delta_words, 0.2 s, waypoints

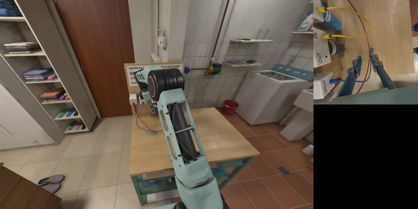R -32 496 629, 24 97 7, 27 0 -96, 30. Base. Head -9 35. Camera 742, 0 58 81, 100 0 0

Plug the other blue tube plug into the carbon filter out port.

R right 4 down 14 near 3 cw 8 close 1 B500500500 E500495
